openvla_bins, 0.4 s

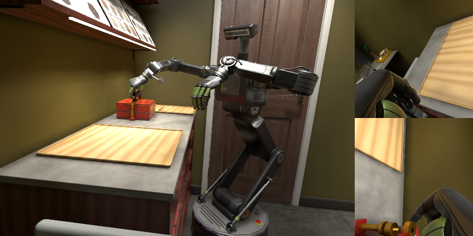R -275 -135 1391, -39 76 52, -70 13 -71, 11, tips 16 29 124, 16 66 125, 6 45 63, -10 42 56, -21 41 51. L 90 -46 914, -20 98 7, 73 10 68, 24, tips 15 -27 124, 21 -66 125, 4 -67 126, -12 -66 122, -27 -69 109. Base. Camera 1196, 4 -98 -22

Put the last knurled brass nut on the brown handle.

128 130 130 128 128 128 0 128 128 128 128 128 128 128 128 128 128 128 128 128 128 128 128 128 128 128 128 128 65 128 128 128 128 128 128 128 128 128 128 128 128 128 128 128 128 128 128
